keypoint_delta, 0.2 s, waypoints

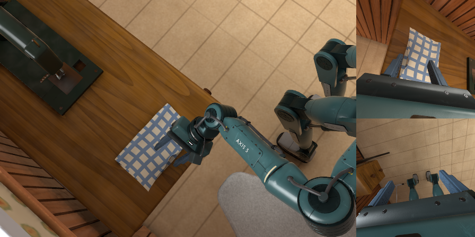R 268 708 651, 0 100 0, 64 0 77, 110. L -31 908 106, -61 72 -33, -73 -34 60, 60. Camera 1713, 0 98 22, 100 0 0

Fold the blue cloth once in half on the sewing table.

R500500500 L503487503499500501499500501
